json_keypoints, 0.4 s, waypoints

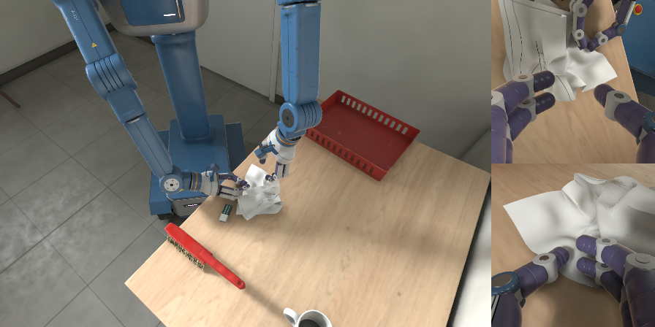R 498 196 19, 0 93 -36, 98 7 17, 6, tips 0 -12 145, 12 11 147, -12 10 147. L 527 267 145, -12 -25 -96, -92 -33 20, 36, tips 0 29 146, 12 -25 147, -12 -25 147. Camera 997 153 799, -60 6 -80, 13 99 -2
{"right": {"points": [498.3, 84.3, 62.9, 485.6, 195.2, 17.0, 510.8, 196.9, 21.4], "thumb": [0.0, -12.1, 145.5], "index": [11.5, 10.8, 146.9], "middle": [-11.5, 10.5, 146.5]}, "left": {"points": [540.8, 296.9, 260.5, 500.4, 258.2, 150.7, 552.6, 276.7, 139.5], "thumb": [0.0, 28.5, 146.1], "index": [11.5, -25.1, 147.0], "middle": [-11.5, -24.9, 146.8]}}

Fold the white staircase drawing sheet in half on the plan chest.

{"right": {"points": [498.3, 84.5, 59.4, 484.3, 195.0, 12.7, 511.7, 196.9, 17.2], "thumb": [0.0, -11.6, 145.8], "index": [11.5, 10.7, 146.9], "middle": [-11.5, 14.8, 148.5]}, "left": {"points": [559.3, 275.2, 259.0, 519.1, 241.5, 148.0, 566.8, 258.1, 137.7], "thumb": [0.0, 25.1, 145.9], "index": [11.5, -23.5, 146.8], "middle": [-11.5, -23.5, 146.8]}}
